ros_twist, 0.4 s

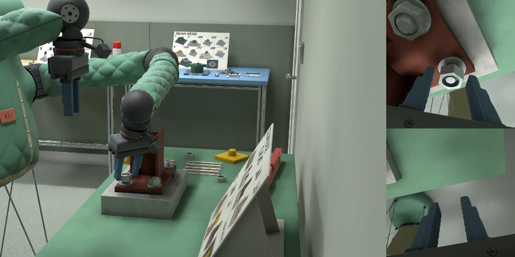R 658 -520 335, 0 0 -100, 14 -99 0, 28. L 672 -260 103, -25 18 -95, -59 -81 0, 44. Camera 1267 -1611 602, -28 93 -24, 96 29 2

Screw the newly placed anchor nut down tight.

right_twist: {linear: {x: 0.000, y: 0.000, z: 0.000}, angular: {x: 0.00, y: 0.00, z: 0.00}}
right_gripper: {position: 0.028}
left_twist: {linear: {x: -0.001, y: 0.000, z: -0.002}, angular: {x: 0.00, y: -0.02, z: 0.00}}
left_gripper: {position: 0.036}
